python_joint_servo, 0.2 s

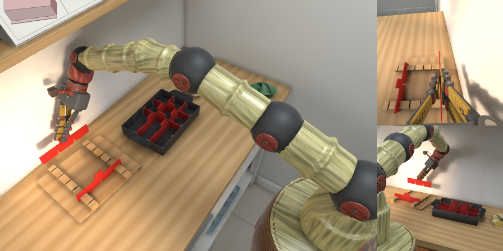R joints -4 71 -7 50 38 67 80, 869 218 142, 3 57 -82, 100 -3 1, 2. Torso joints 309. Camera 145 492 927, 39 -54 -74, -80 -60 1
arm.servo_j([-0.069, 1.232, -0.128, 0.869, 0.670, 1.174, 1.395])
arm.gripper.move(0.002)
torso.move(0.309)

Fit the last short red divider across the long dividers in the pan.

arm.servo_j([-0.068, 1.230, -0.130, 0.866, 0.670, 1.182, 1.397])
arm.gripper.move(0.000)
